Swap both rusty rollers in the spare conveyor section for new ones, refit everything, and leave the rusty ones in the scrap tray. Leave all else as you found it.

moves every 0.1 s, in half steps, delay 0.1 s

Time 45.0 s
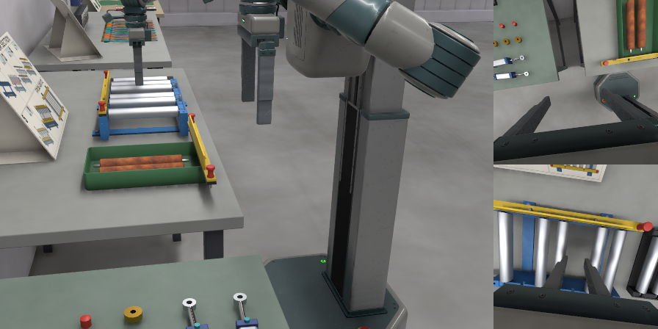C523 R419610690500600499480501598041e460536767 L509574496500600500480500598128e582545473

R472500663e578496578
R474500662e575498569
R472500663e573502561
R472500661e566502553
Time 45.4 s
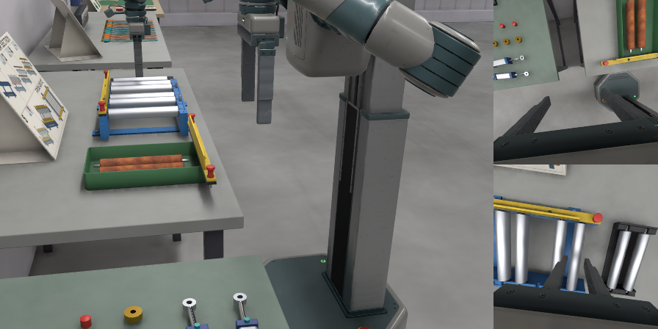C523 R414610714500600499480501598041e470536778 L509574496500600500480500598128e582544473

R473512652e555504540
R478528634e542508529
R487546593e521512514
R494554551
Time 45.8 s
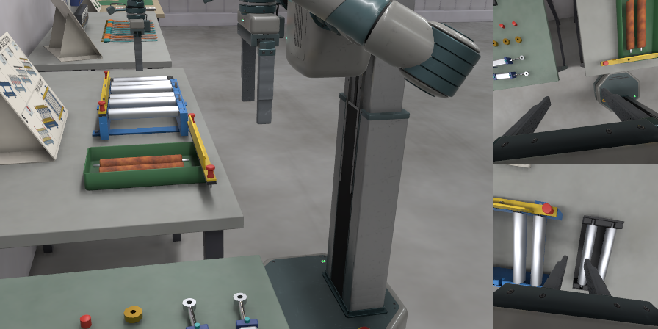C523 R409612739500600499480501598041e481537786 L509574496500600500480500598128e582545473

R499542518
hold
hold
hold
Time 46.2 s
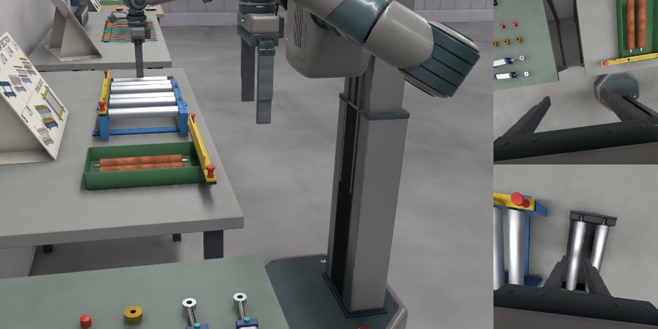C523 R408620746500600500480500598041e482538786 L509574496500600500480500598128e582545473

R502498500
hold
hold
hold
R502498498
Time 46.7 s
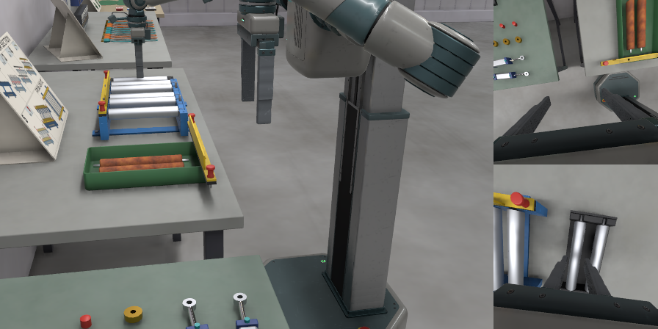C523 R408620746500600500480500598041e482538786 L509574496500600500480500598128e582545473

R502498496
hold
hold
hold
R502520502
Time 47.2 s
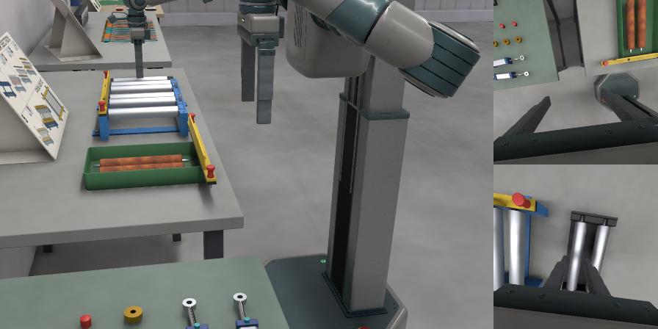C523 R408620745500600500480500598041e482539786 L509574496500600500480500598128e582545473

R504542504
R504558504
R502554502
R502538500
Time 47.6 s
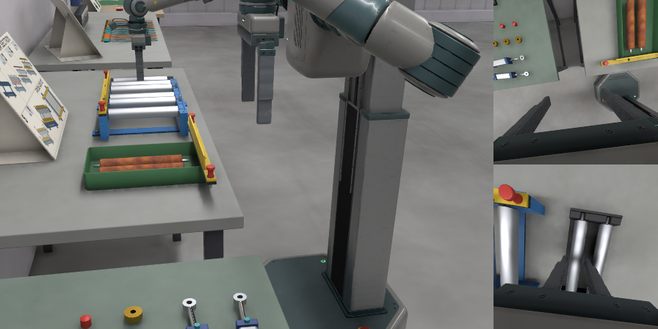C523 R409627746500600500480500598041e482540786 L509574496500600500480500598128e582545473

hold
hold
R500498500500500502460
hold
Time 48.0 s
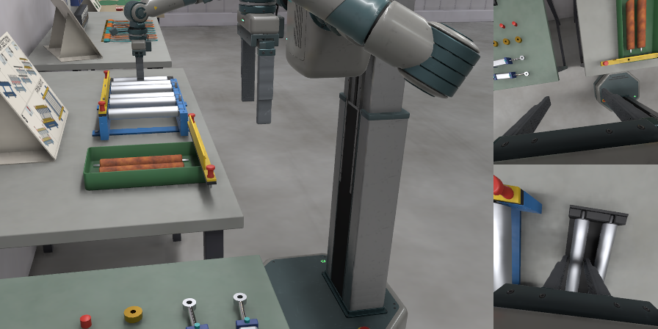C523 R409630746500600500480500598031e481542785 L509574496500600500480500598128e582545473

hold
R502498500500500500500
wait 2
R502478500
R502454500
R508424501
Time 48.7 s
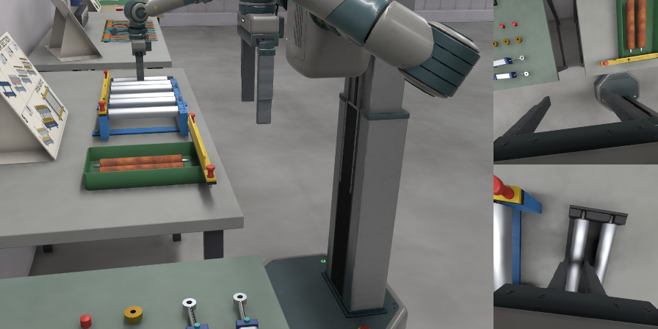C523 R409629746500600500480500598031e481542785 L509574496500600500480500598128e582545473

R518404501
R531396484
R539400459
R544430422e492478495
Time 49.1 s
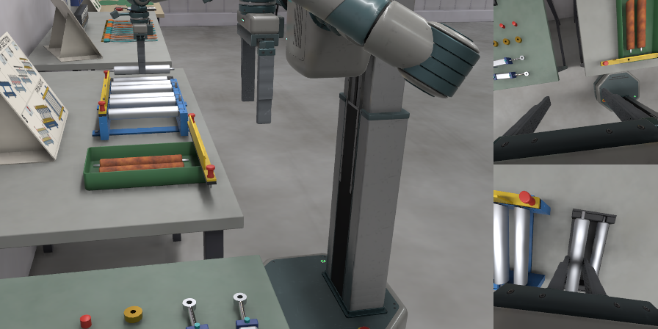C523 R412612743499600500480500598031e485537788 L509574497500600500480500598128e582545473

R546460394e471484482 Le500492500
R543486374502500496500e449490466
R538496367501500492500e430494451
R534496365501500490500
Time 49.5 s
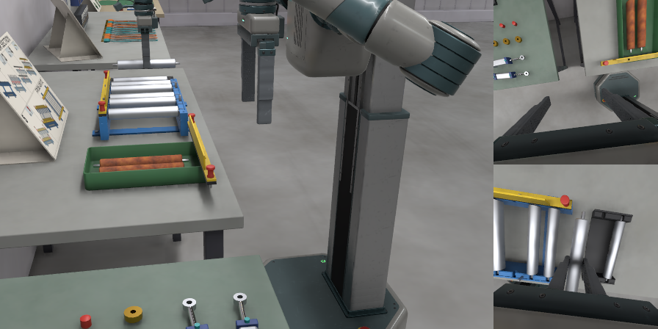C523 R419608724501600501480499598031e478535784 L509575496500600500480500598128e582544473

R532496365501500488500
R532496367501500488500
R530498367501500488500
R529504374501500488500e417500414
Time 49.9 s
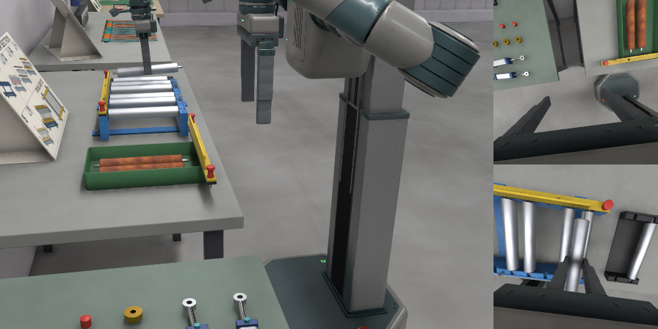C523 R424607704507600502481499598031e468535775 L509574496500600500480500598128e582544473

R524514386501500488500e425504415
R516530421e447512438
R507540459e471520462
R503532488e491518489
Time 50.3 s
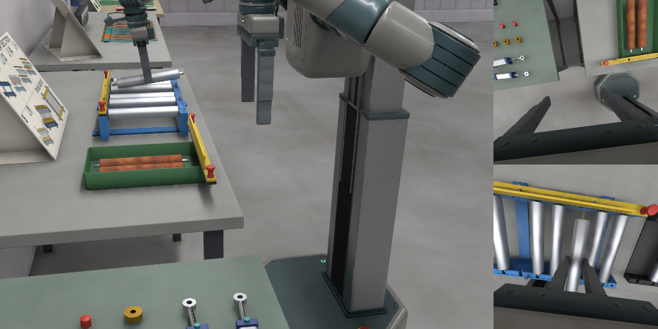C523 R427612686514599504480499598031e454536760 L509575496500600500480500598128e582544473

R500516500e498506498
Re498502496
hold
hold
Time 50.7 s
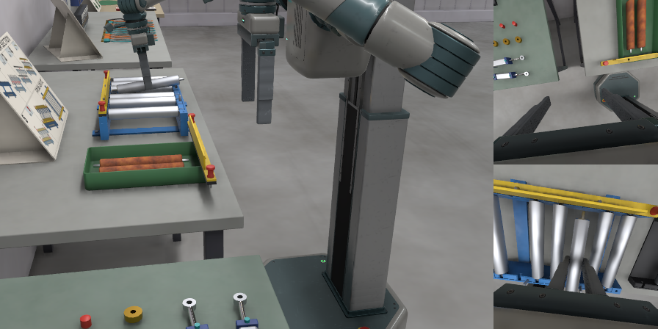C523 R427614686513599503481500598031e454537760 L509574496500600500480500598128e582545473

hold
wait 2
R502496504
hold
hold
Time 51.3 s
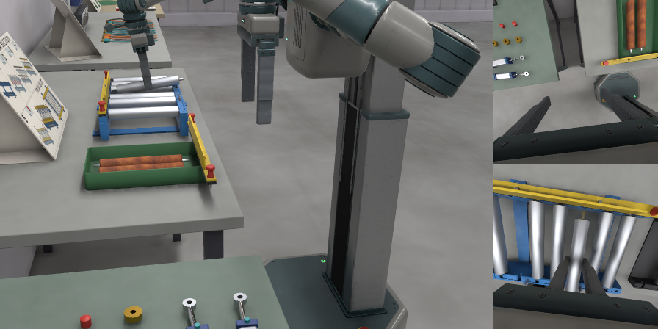C523 R427614686513599503481500598031e454537760 L509574496500600500480500598128e582545473

hold
R500506502
R498512502
R494514500
R490508499
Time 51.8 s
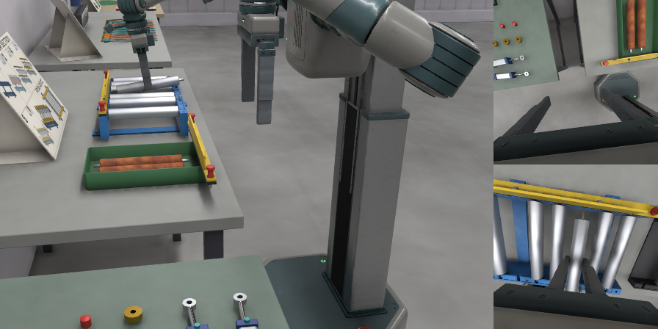C523 R427615686513599503481500598031e454538760 L509574496500600500480500598128e582545473

R486504497
R486500497
hold
hold
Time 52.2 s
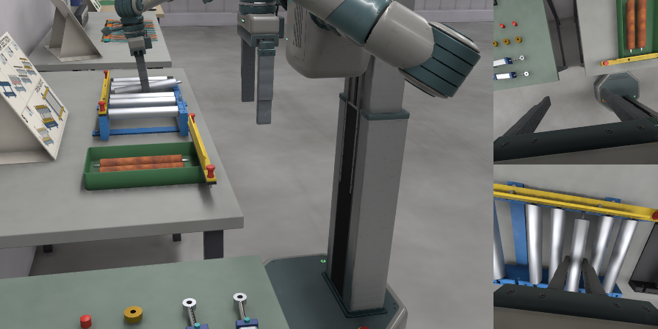C523 R424617685513599503480500598031e453539759 L509574496500600500480500598128e582545473

hold
hold
R492498501
R486500499498498502500
R484508497497498508500
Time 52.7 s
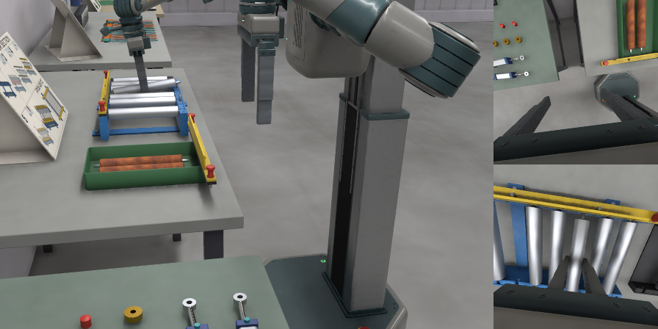C523 R423617685513599503481500598031e453539759 L509574496500600500480500598128e582545473

R490516499495500518500
R496522500496500522500
R500522502496500520500
R502514502497500512500
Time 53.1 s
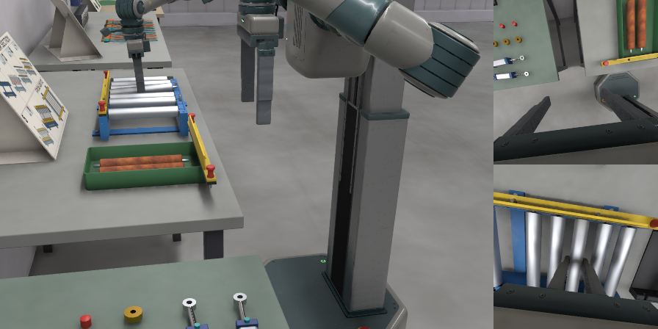C523 R421620685505600501480500598031e454540760 L509575496500600500480500598128e582545473

R502506502498500506500
hold
hold
hold
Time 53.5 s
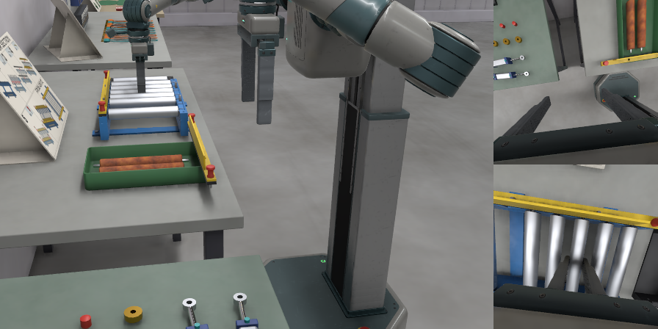C523 R421622685500600500480500598031e455541762 L509574496500600500480500598128e582544473

R502500500500500500510
hold
hold
R502500502
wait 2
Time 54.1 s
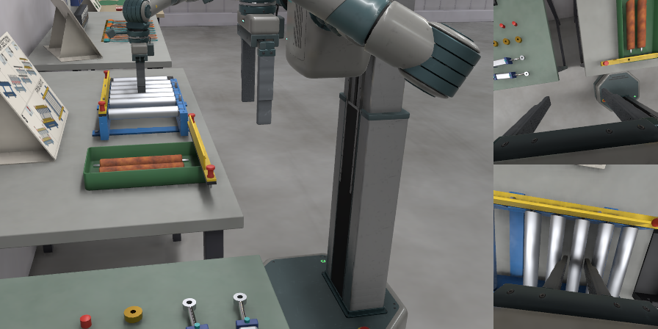C523 R421622685500600500480500598041e455541762 L509574496500600500480500598128e582544473

R500474506
R499448514
R493432545
R486436577
R480458610e555480562
